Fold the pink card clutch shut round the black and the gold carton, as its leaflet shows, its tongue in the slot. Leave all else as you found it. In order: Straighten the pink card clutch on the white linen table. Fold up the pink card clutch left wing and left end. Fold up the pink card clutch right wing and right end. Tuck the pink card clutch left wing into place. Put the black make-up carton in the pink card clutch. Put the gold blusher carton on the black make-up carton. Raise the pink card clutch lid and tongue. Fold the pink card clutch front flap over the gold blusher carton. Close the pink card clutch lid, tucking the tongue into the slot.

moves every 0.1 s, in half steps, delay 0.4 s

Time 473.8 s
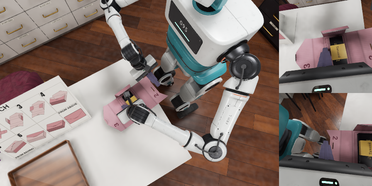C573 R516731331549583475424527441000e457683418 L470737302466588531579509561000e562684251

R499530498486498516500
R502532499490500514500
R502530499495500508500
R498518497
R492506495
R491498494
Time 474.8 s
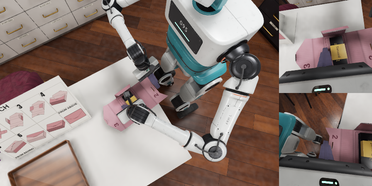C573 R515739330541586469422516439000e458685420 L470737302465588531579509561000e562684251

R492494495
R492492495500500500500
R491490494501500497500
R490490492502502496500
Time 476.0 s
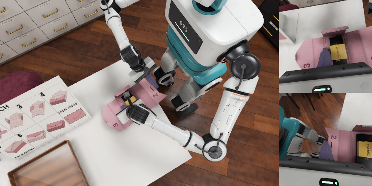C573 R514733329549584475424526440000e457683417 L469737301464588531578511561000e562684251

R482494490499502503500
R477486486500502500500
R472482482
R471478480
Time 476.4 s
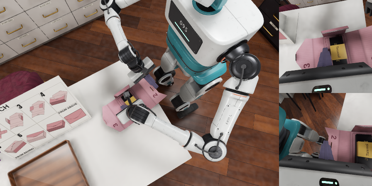C573 R513732329550583475425527440000e457683416 L469737301464588531578511561000e562684251

R470478479 L508512505503500493500
R474480481 L508512505505500490500
R475478483 L508512505505502490500
R474476481 L508512505505502490500
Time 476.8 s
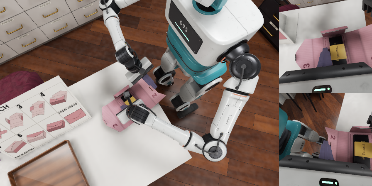C573 R510728326550583476425528440000e456680415 L469737301464588531578511561000e562684251

R473476479496500505500 L508512505505500490500
R472478478492500510500 L508512505506500491500
R473482479490500514500
R473486479490502514500 L508512505501502494500
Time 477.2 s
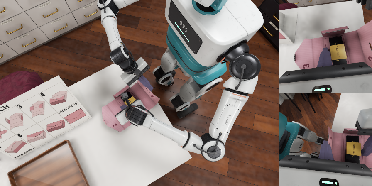C573 R505723323550583475424528441000e455677412 L469737301468589534579505561000e560684251

R476492480490502514500
R483496487490500511500
R511498514498500504500
R541500543503500498500
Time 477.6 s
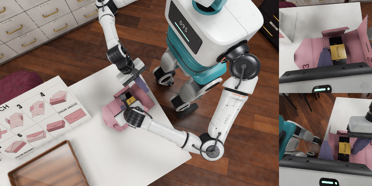C573 R499719318543585470422517439000e454674411 L469737301470589536579502562000e559684252

R556508559506500494500
R556520562506500491500
R542544552
R526560538
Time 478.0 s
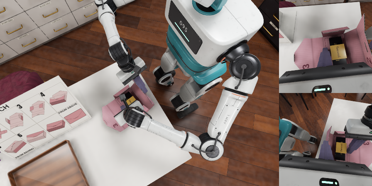C573 R502718321539586467422513439000e454674414 L469737301471589536579501561000e559684252

R511542521
R503516508
hold
hold
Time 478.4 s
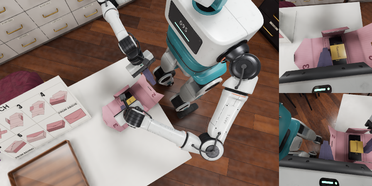C573 R511726332542585469422517440000e455679422 L469737301471589536579501561000e559684252

hold
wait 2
R488512496500498500500 L505512504501500497500
R475520490
R464500480
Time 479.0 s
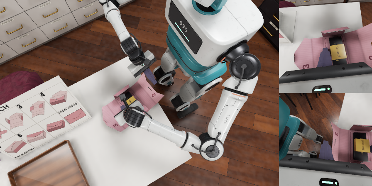C573 R511728333543585470422517439000e456680423 L469737302471589536579501561000e559684252

R459472469
R446460456499500503500
R437462450498500504500
R447474458496500505500
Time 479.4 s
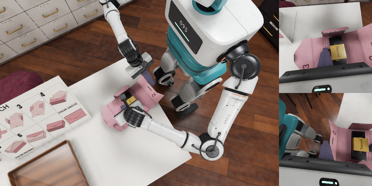C573 R508731332543585470423517439000e456681423 L469737302471589536579501562000e559684252

R462490470494500506500
R470500474493500507500
R473506477494500509500
R473510477492502510500
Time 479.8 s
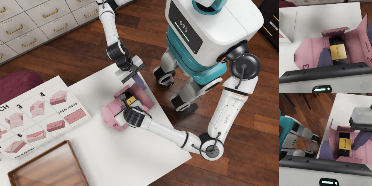C573 R496722322542586470423516438000e454676417 L469737302471589536579501562000e559684252

R471516476492502510500
R472520478494502509500
R479518482496502505500
R489514490
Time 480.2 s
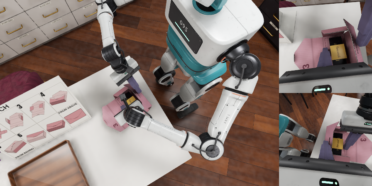C573 R490721318538586466423509437000e454674414 L469737301470589535579502562000e559684252

R496508498499500503500
hold
hold
L503488501500500500500
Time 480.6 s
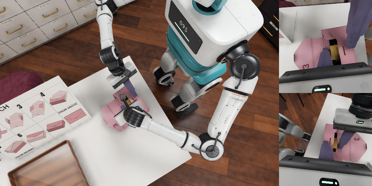C573 R485723314534586463422504438000e454675413 L469737301471589535579502562000e559684252

L500462496498500501500
L477436474497500507500
L460428455496500509500
L447436439496500509500
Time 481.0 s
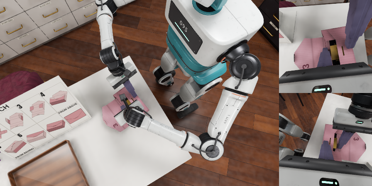C573 R485723314533587463422503437000e454675413 L469737302471589535579501562000e559684252

L438448432496500509500
L430466431495500510500
L426486431495500510500
L434522445495498510500
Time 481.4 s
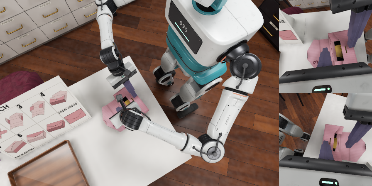C573 R485723314533587463422503437000e454675413 L462722293466588533579508561000e556678250

L450554458495498510500
L474566478495498510500
L494560494495498508500
L504538502
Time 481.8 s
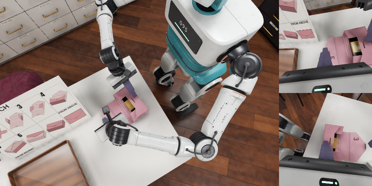C573 R485723314533587463422503437000e454675413 L448718280460586531578514561000e550674252

hold
L500502500
hold
hold
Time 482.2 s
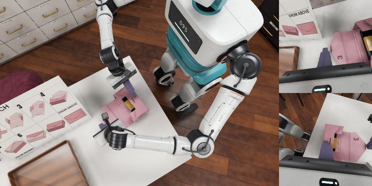C573 R485723314533587463422503437000e454675413 L444731277455585528576520561000e549679254

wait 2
L506506506
L516504514
L530470526
L543434534
L554434544500502500500
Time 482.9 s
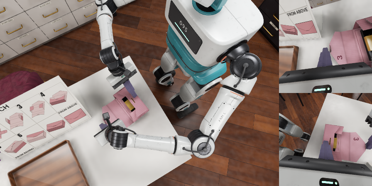C573 R485723314533587463422503437000e454675413 L444731277455585528576521561000e550680254

L558450546
L563466550504502500500
L564478552508502497500
L559492548511502495500
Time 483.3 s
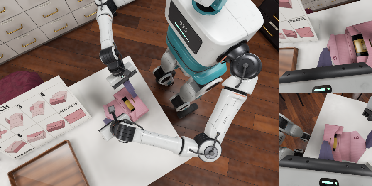C573 R485723314533587463422503437000e454675413 L452722283454585527576521561000e554678251

L550502542516502495500
L540514534516502492500
L533518526514502491500
L523518518514502491500
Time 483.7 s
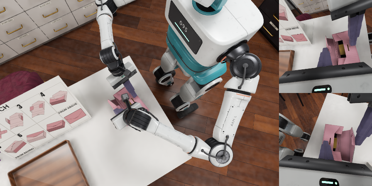C573 R485723314533587463422503437000e454675413 L467715295455584531577518562000e564677246

L515516512512500493500
L505510504507500496500
L501504502
hold
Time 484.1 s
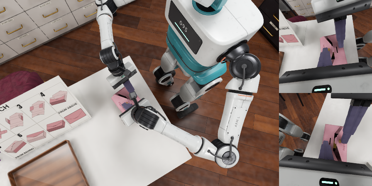C573 R485723314533587463422503437000e454675413 L474718301460582541578507562000e569679246

hold
hold
hold
hold
L505504504
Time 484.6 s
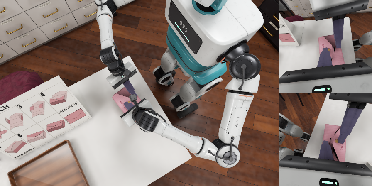C573 R485723314533587463422503437000e454675413 L475719301461582543578504562000e570679246

L510508508
L507510507
L501508502
L500508500
L501508502
L501510502
